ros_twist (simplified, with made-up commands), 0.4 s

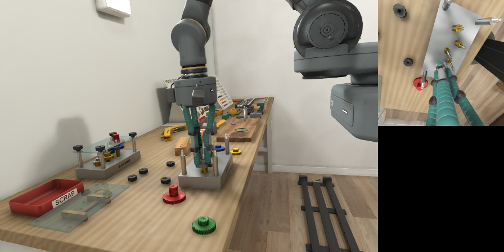R 462 65 861, -1 0 -100, -44 -90 0, 15. Base. Camera 268 638 1062, 35 -92 -19, -94 -34 -8

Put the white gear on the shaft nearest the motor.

twist: {linear: {x: 0.000, y: 0.001, z: -0.025}, angular: {x: 0.00, y: 0.00, z: 0.00}}
gripper: {position: 0.000}
cmd_vel: {linear: {x: 0.000, y: 0.000}, angular: {z: 0.000}}
